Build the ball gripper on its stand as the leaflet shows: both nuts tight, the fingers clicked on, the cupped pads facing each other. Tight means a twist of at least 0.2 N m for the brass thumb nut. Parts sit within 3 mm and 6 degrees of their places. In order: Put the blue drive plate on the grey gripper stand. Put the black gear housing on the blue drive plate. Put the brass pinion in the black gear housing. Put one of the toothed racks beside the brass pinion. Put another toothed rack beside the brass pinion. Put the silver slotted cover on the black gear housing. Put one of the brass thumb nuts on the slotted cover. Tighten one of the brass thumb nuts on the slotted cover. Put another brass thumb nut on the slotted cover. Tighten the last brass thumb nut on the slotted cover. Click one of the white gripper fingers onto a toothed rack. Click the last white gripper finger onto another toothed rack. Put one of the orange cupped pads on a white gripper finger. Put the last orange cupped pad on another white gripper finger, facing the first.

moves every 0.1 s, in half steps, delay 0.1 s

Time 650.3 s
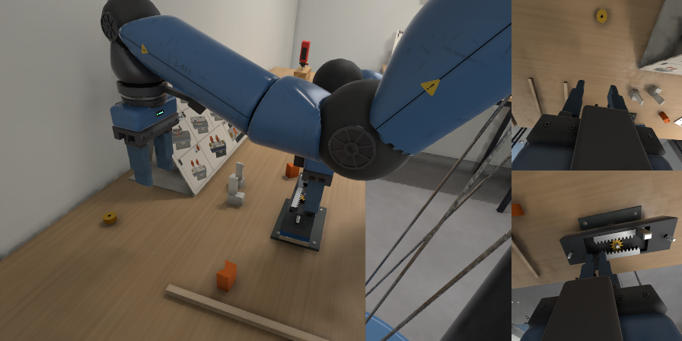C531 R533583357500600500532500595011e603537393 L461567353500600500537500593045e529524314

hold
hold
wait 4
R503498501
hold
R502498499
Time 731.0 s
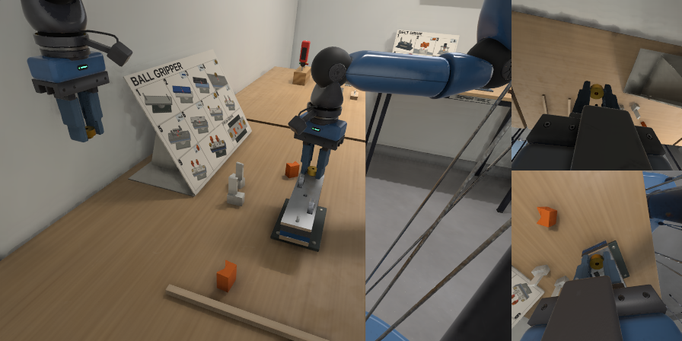C531 R539583388501600499574499433025e618518394 L431555362500600500533500594025e499472327

R500498500500542500500
hold
hold
R500500500500500500514
hold
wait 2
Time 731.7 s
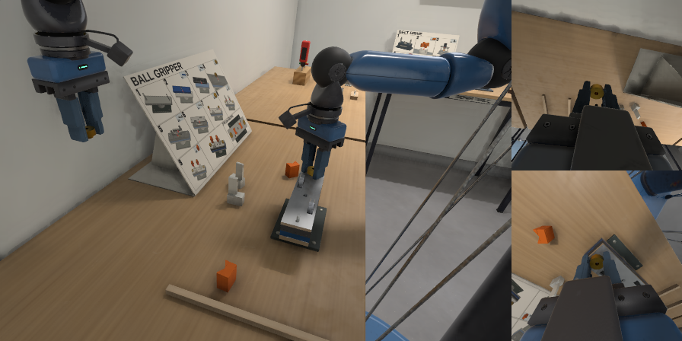C531 R539583388501600499560499420025e618518394 L431554362500600500533500594025e499472327

hold
hold
hold
R502498499500490500500
R502498499500450500500
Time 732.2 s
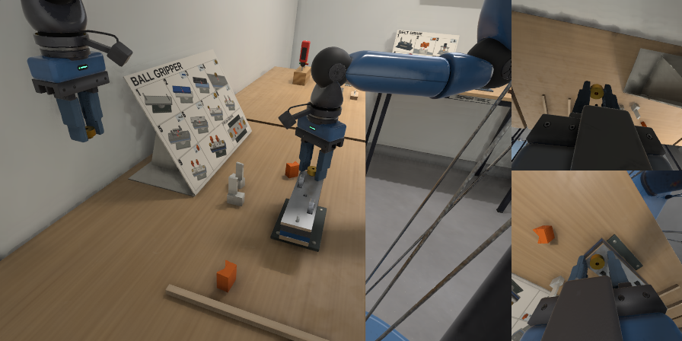C531 R539583388501600499563499422039e618518394 L431555362500600500533500594025e499472327

R503500501500412500500
R501500502500396500500
R500500500500394500500
R500500500500394500500
R500500500499394498500
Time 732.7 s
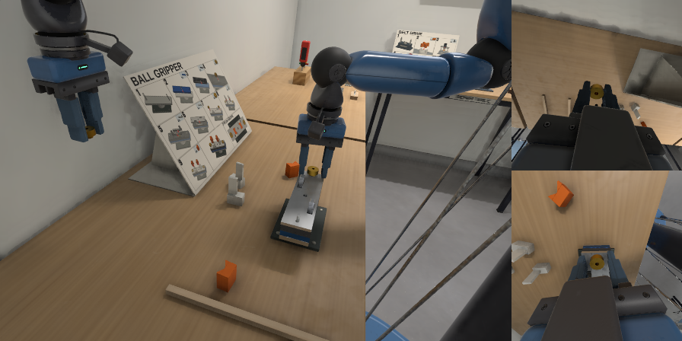C531 R539583388501600500600499505039e617518394 L431555362500600500533500594025e499472327

R502498499499394498500
R502498499500394500500
R501500502500394500500
R501500502500394500500
R500500500500394500500
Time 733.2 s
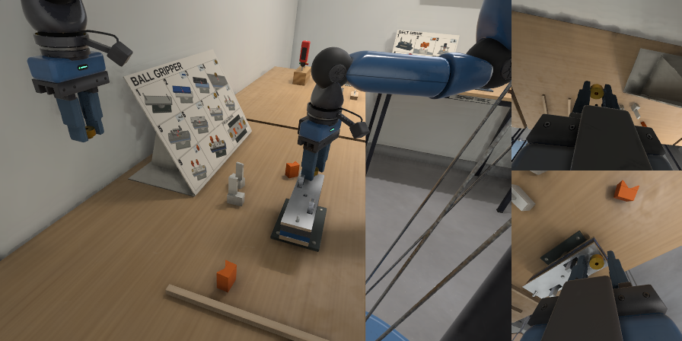C531 R539583388501600501548499588039e617518394 L431555362500600500533500594025e499472327

R500500500500394500500
R500500500500394500500
R500498500500394500500
R499498498500396500500
R499500498500426500500
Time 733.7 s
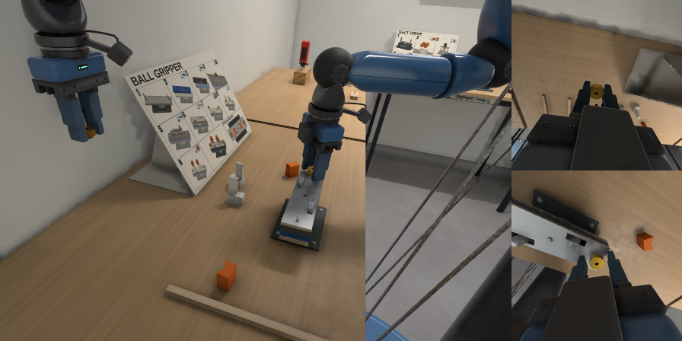C531 R539583388500600501451499587039e618518394 L431555362500600500533500594025e499472327

R500500500500470500500
hold
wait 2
R500500500500500500497
R500500500500500500497
hold
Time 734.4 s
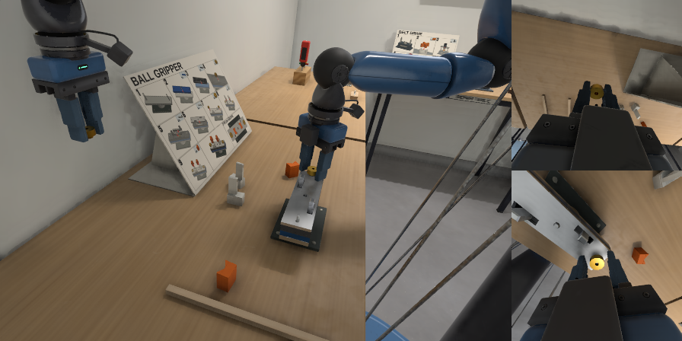C531 R538583388500600501440499580036e618518394 L431555362500600500533500594025e499472327

R500498500500500500497
hold
R500500500500500500497
hold
R500500500500500500497
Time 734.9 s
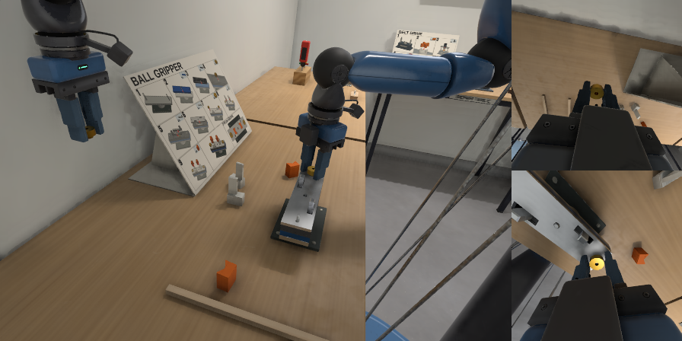C531 R538583388500600501440499580030e618518394 L431555362500600500533500594025e499472327

hold
R500500500500500500497
hold
R501498502500500500497
hold
R501498502500500500497
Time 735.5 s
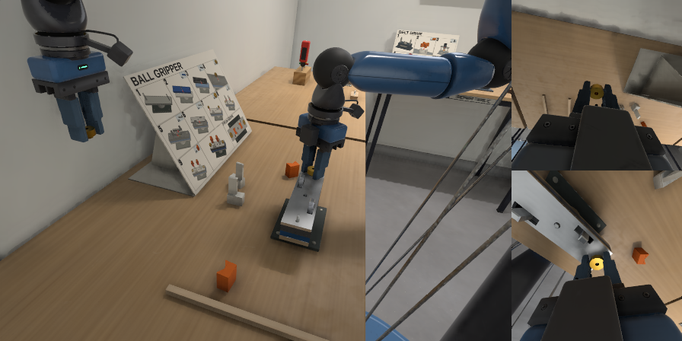C531 R539583388500600501440499580025e618518394 L431555362500600500533500594025e499472327

R500498500500500500497
R500498500500500500497
R500498500500500500497
R500498500500500500497
R500498500500500500497
R500498500500500500497
R500498500500500500497
R500498500500500500497
R500498500500524500497
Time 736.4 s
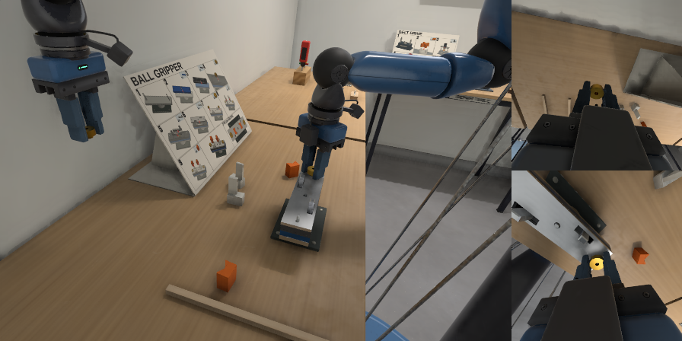C531 R539583388500600501440499580025e618518394 L431555362500600500533500594025e499472327

R500500500500556500497
R501500502502574499500
R501500502502578499500
R500500500501578502500
R500500500501576502500
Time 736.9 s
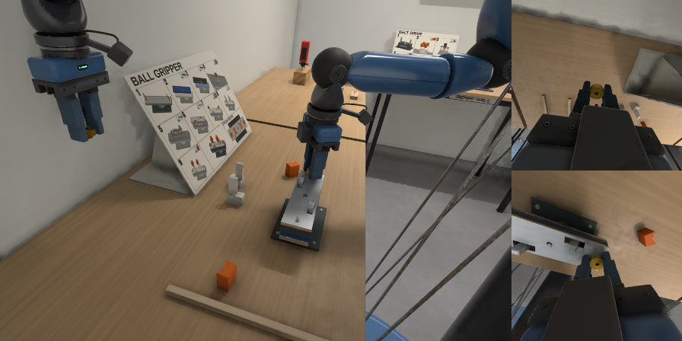C531 R539583388501600501494499600025e617518394 L431555362500600500533500594025e499472327

R500498500500576500500
R500498500500578500500
R500498500500578500500
R500498500500578500500
R502498499500578500500
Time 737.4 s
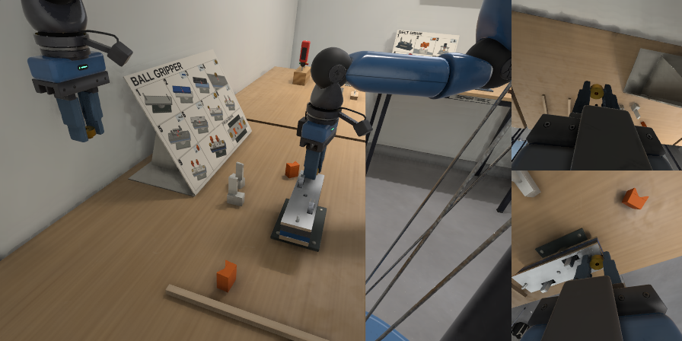C531 R539583388501600501563499578025e617518394 L431555362500600500533500594025e499472327

R502498499502578499500
R502498499502578499500
R502500499500578500500
R502500499500576500500
R500500500500578500500
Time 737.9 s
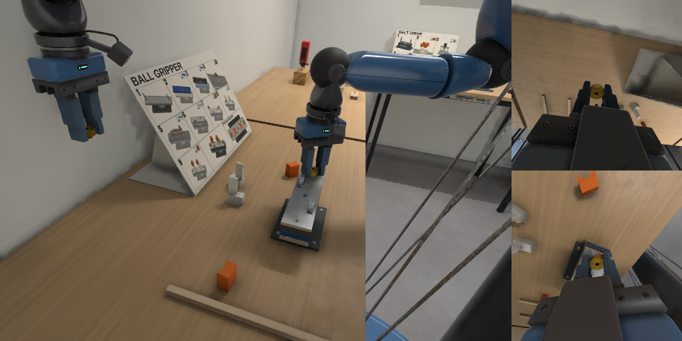C531 R539583388502600500599498514025e617518394 L431555363500600500533501594025e499472327

R500500500500578500500
R502500499501578502500
R502500499503578501500
R502498499500578500500
R500498500500576500500
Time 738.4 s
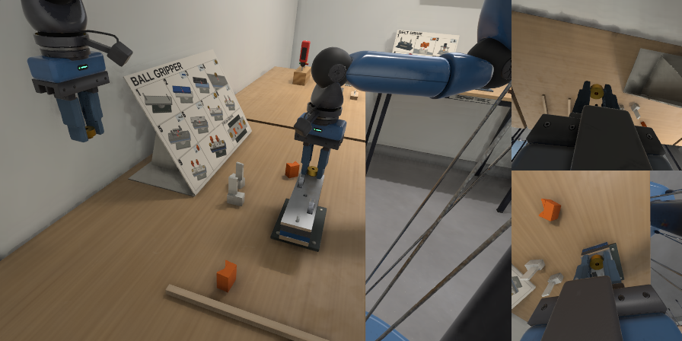C531 R539583388501600500582499443025e618518394 L431555362500600500533500594025e499472327

R500498500500554500500
R500498500500522500500
hold
R500498500500500500497
R500500500500500500514
hold
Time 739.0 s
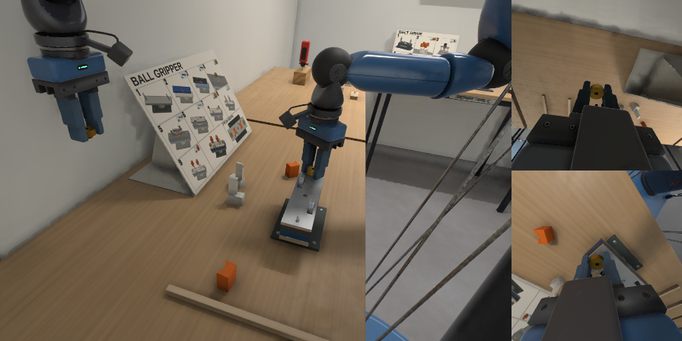C531 R539583388501600499560499420025e618518394 L431555362500600500533500594025e499472327

hold
hold
hold
hold
hold
R502498499500486500500
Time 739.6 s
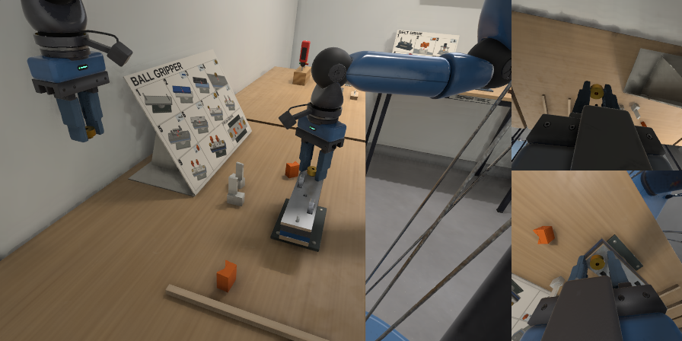C531 R539583388501600499560499420039e618518394 L431555362500600500533500594025e499472327

R502498499500446500500
R500500500500410500500
R500500500500396500500
R500500500500394500500
R500500500500394500500
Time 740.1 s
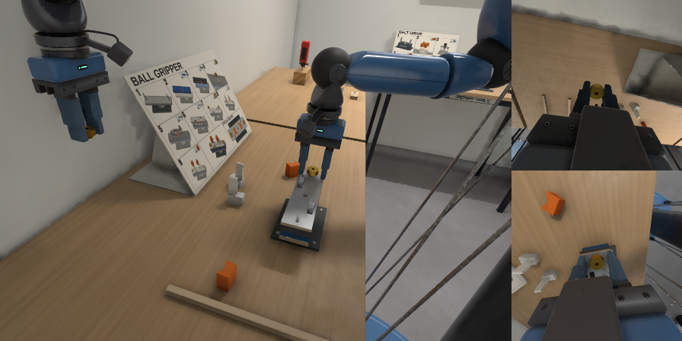C531 R539583388501600500599499486039e617518394 L431555362500600500533500594025e499472327

R502500499499394498500
R503498501499394498500
R501498502500394500500
R500500500500394500500
R500500500500394500500
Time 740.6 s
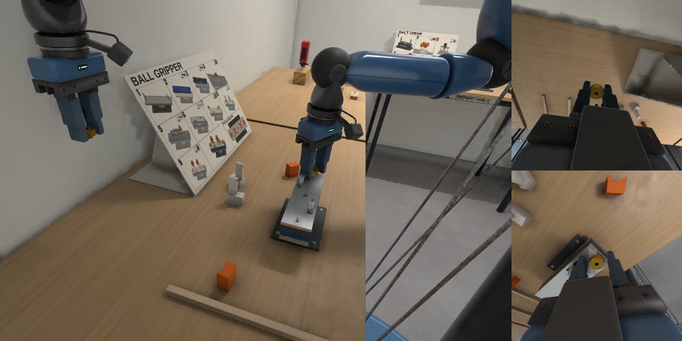C531 R539583388501600501564499577039e617518394 L431555362500600500533500594025e499472327

R500500500500394500500
R500500500500394500500
R500498500500394500500
R500498500500394500500
R500500500500396500500
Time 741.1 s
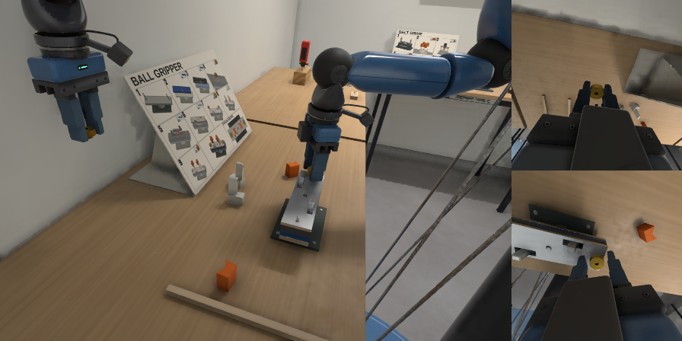C531 R539583388500600501468499595039e618518394 L431555362500600500533500594025e499472327

R500500500500430500500
R500500500500474500500
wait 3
R500498500500500500497
R500498500500500500497
hold
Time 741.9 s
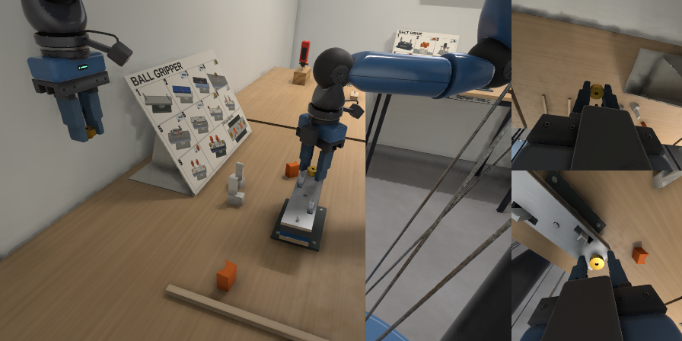C531 R539583388500600501440499580039e618518394 L431555362500600500533500594025e499472327

R502500499
R502500499500500500497
R500500500500500500497
hold
R500500500500500500497
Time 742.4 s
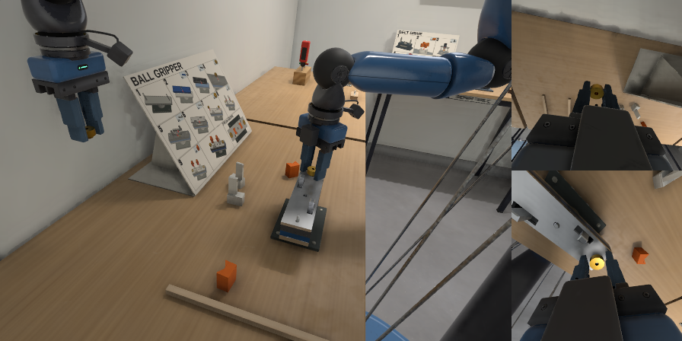C531 R539583388500600501440499580033e618518394 L431555362500600500533500594025e499472327

hold
R500500500500500500497
hold
R502498499500500500497
hold
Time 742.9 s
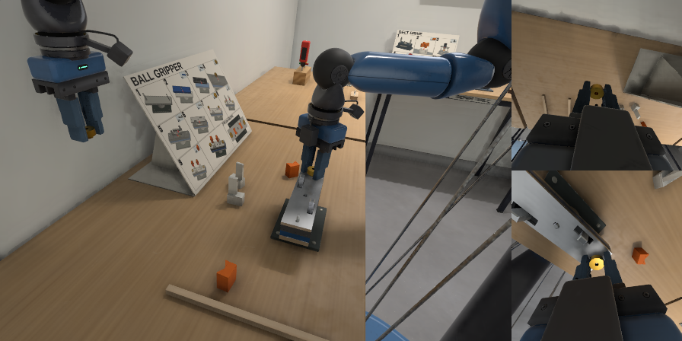C531 R539584388500600501440499580026e618518394 L431555362500600500533500594025e499472327

R500498500500500500497
hold
R500498500500500500497
R500498500500500500497
R500498500500500500497
R500498500500500500497
R500498500500500500497
R500498500500500500497
R500498500500500500497
R500498500500500500497
R500498500500512500497
R500498500500542500497
R500498500500568500500
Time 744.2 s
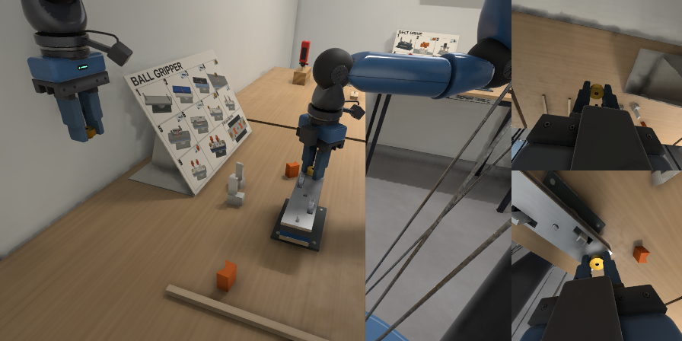C531 R539584388500600501452499588025e618518394 L431555362500600500533500594025e499472327

R500498500500578500500
R500498500500578500500
R500498500500578500500
R500498500500578500500
R500498500502578499500
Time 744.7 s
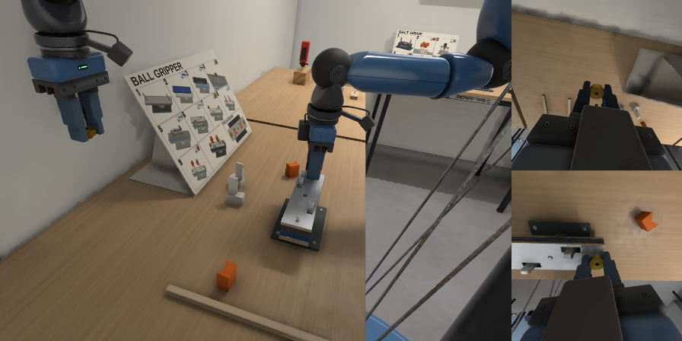C531 R539584388501600501525499597025e617518394 L431555362500600500533500594025e499472327

R500498500502578499500
R500498500501576502500
R500498500501576502500
R500498500500578500500
R500498500500578500500
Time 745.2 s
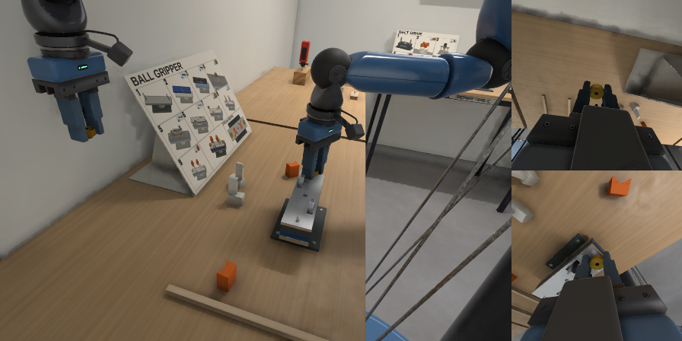C531 R539584388501600500584499554025e617518394 L431555362500600500533500594025e499472327

R500498500500578500500
R500498500500578500500
R500498500500578500500
R502498499500578500500
R502498499500578500500
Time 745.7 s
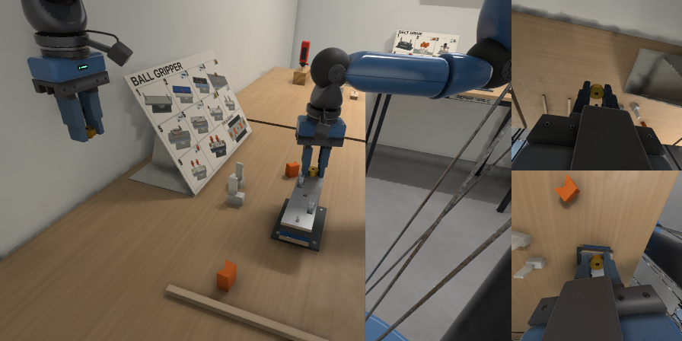C531 R539584388501600499598499482025e617518394 L431555362500600500533500594025e499472327

R500498500502576499500
R500498500502576499500
R500498500500578500500
R500498500500566500500
R500498500500534500500
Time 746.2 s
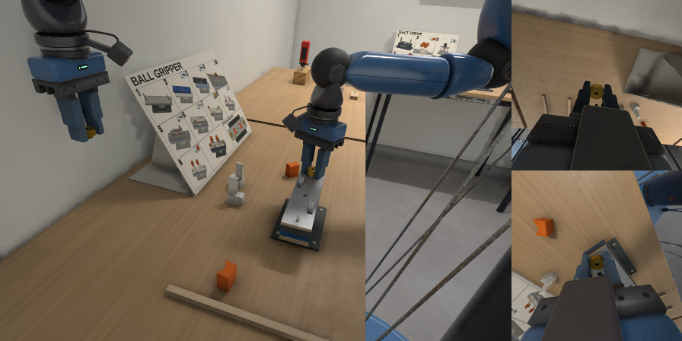C531 R539584388501600499563498423025e618518394 L431555362500600500533500594025e499472327

R500498500500510500500
hold
hold
R500500500500500500514
hold
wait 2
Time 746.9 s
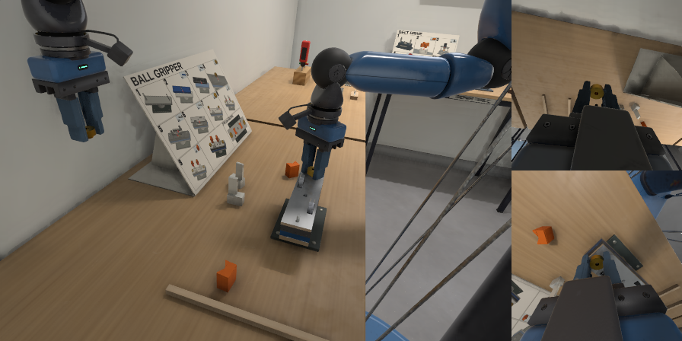C531 R539584388501600499560498420032e618518394 L431554362500600500533500594025e499472327

hold
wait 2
R502498499
R502498499503500501500
hold
R500500500503500501500
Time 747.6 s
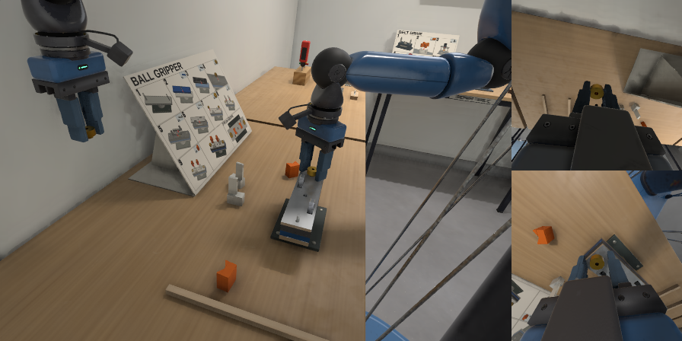C531 R539584388501600500560500420039e618518394 L431555362500600500533500594025e499472327

hold
hold
R501500502500492500500
R501500502500454500500
R502500499500416500500
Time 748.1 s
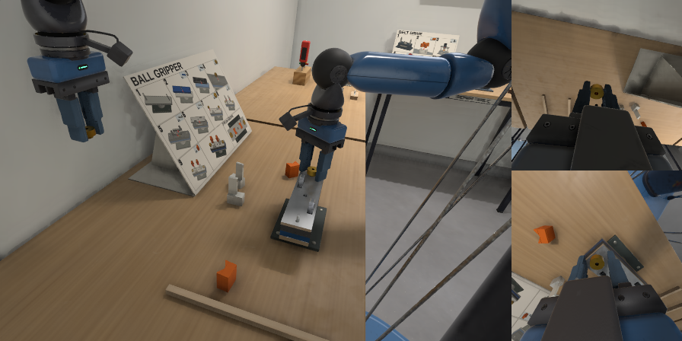C531 R539584388501600501566500424039e618518394 L431555362500600500533500594025e499472327

R502498499500398500500
R500498500499394498500
R500500500499394498500
R500500500498394501500
R500500500500394500500
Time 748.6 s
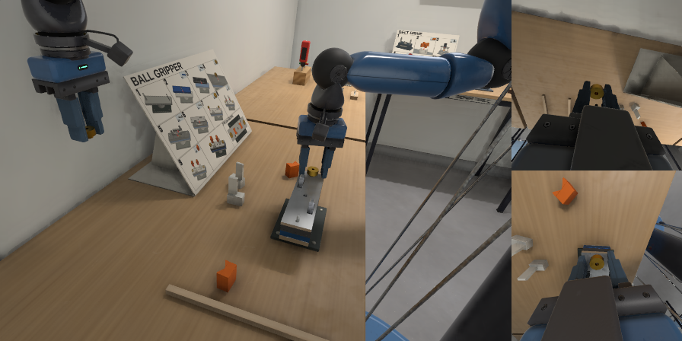C531 R539584388500600501599500512039e618518394 L431555362500600500533500594025e499472327

R500500500500394500500
R500500500500394500500
R502498499500394500500
R502498499499394498500
R500500500499394498500
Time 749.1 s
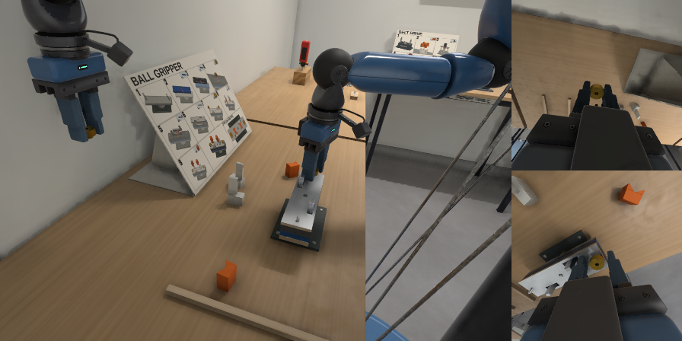C531 R539584388500600500541500591039e618518394 L431555362500600500533500594025e499472327

R500500500500394500500
R500500500500394500500
R500500500500394500500
R499498498500422500500
R500498500500466500500
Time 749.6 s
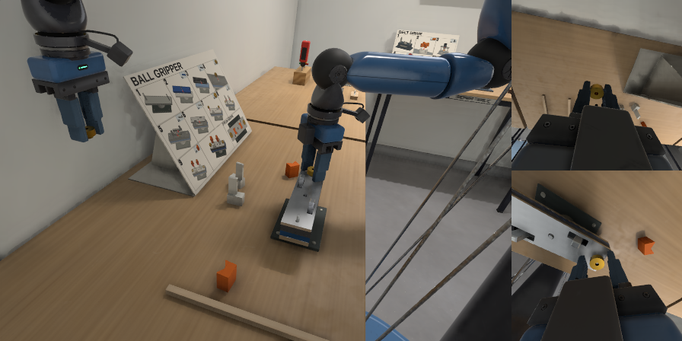C531 R539584388500600500447501585039e618518394 L431555362500600500533500594025e499472327

hold
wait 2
R500500500500500500497
R500500500500500500497
hold
hold
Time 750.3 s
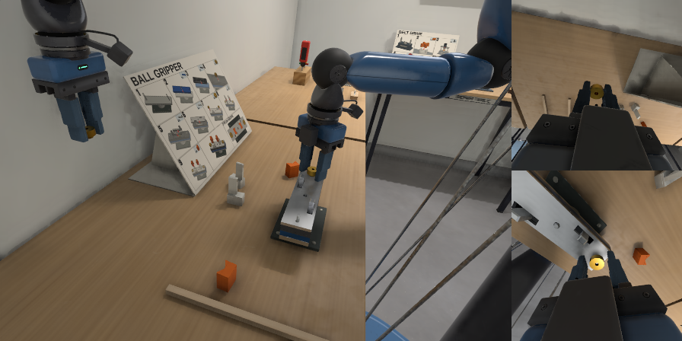C531 R539584388500600500440501580037e618518394 L431555362500600500533500594025e499472327

R502500499500500500497
hold
R500500500500500500497
hold
R500498500500500500497
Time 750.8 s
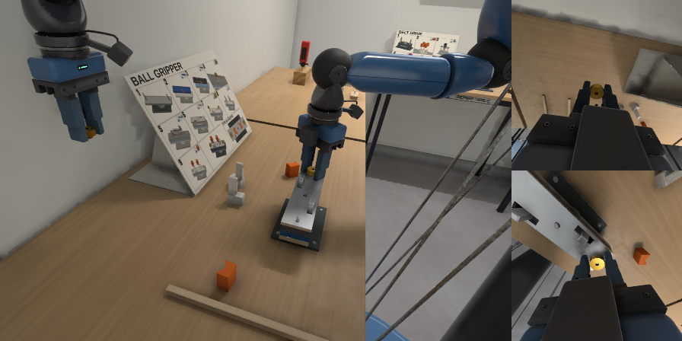C531 R539584388500600500440501580030e618518394 L431555362500600500533500594025e499472327

hold
R500500500500500500497
hold
R500500500500500500497
hold
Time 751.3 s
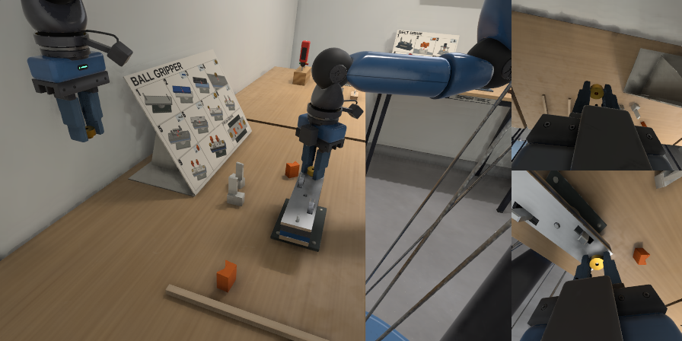C531 R539584388501600500440501580025e618518394 L431555362500600500533500594025e499472327

R500500500500500500497
R500500500500500500497
R500500500500500500497
R500500500500500500497
R500500500500500500497
R500500500500500500497
R500500500500500500497
R500500500500500500497
R500500500500500500497
R500500500501508502497
R500500500501536502497
R500500500500564500500
R500500500500576500500
R500500500500578500500
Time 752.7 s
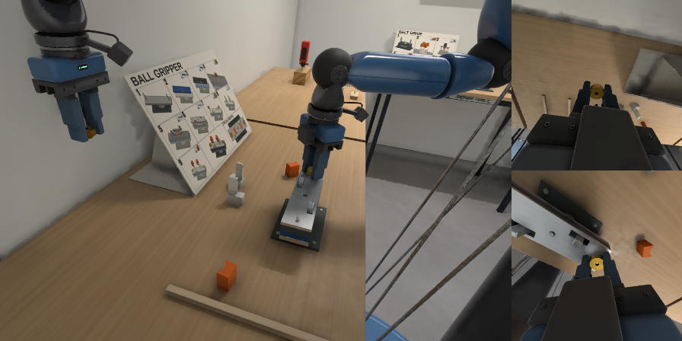C531 R539584388500600500470500595025e618518394 L431555362500600500533500594025e499472327

R500500500500578500497
R500500500500578500497
R500500500500578500497
R500500500500578500497
R500500500500578500497
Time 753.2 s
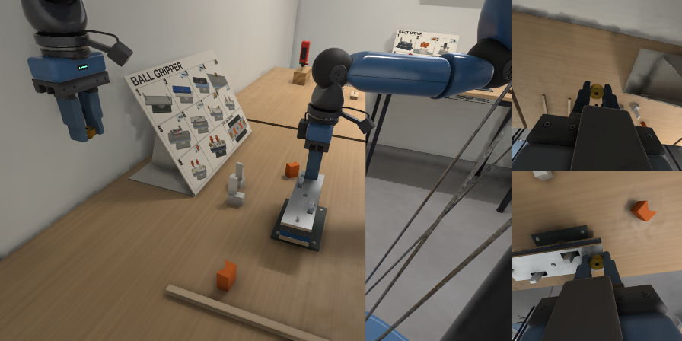C531 R539584388500600500543500590025e618518394 L431555362500600500533500594025e499472327

R500500500500576500497
R500500500500576500497
R500500500500578500497
R500500500500578500497
R500500500502578499497
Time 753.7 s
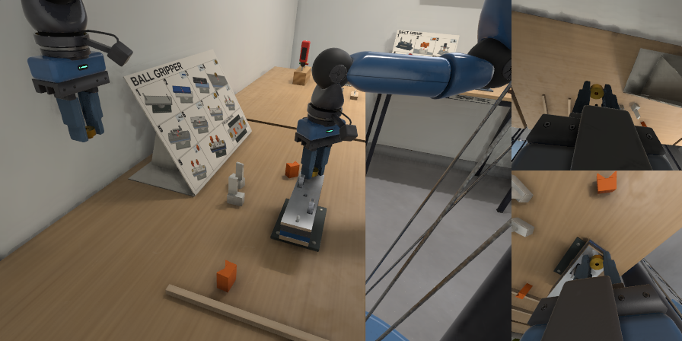C531 R539584388500600500593500537025e618518394 L431555362500600500533500594025e499472327

R500500500502578499500
R500500500500578500500
R500500500500578500500
R500500500501578502500
R500500500501578502500
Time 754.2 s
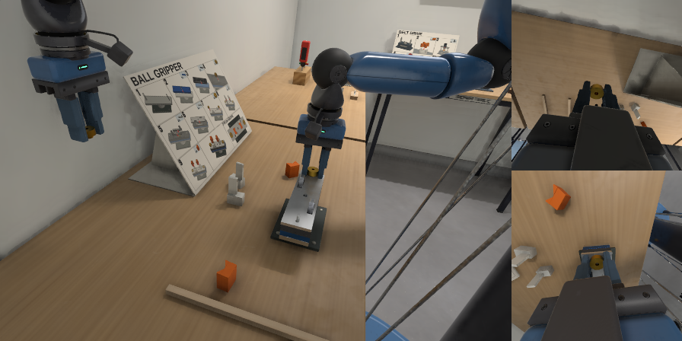C531 R539584388500600500593500463025e618518394 L431555362500600500533500594025e499472327

R500500500500576500500
R500500500500570500500
R500500500500542500500
R500500500500512500497
R500500500500502500497
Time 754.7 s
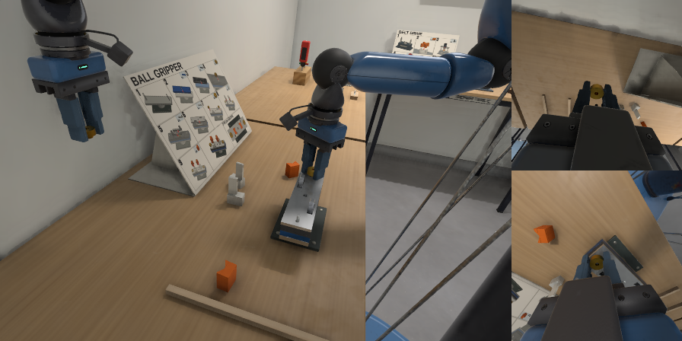C531 R539584388500600500560500420025e618518394 L431554362500600500533500594025e499472327

R500500500500500500497
R500500500500500500497
R500500500500500500497
R500500500500500500497
R500500500500500500497
R500500500500500500497
R500500500500500500515
R500500500500500500514
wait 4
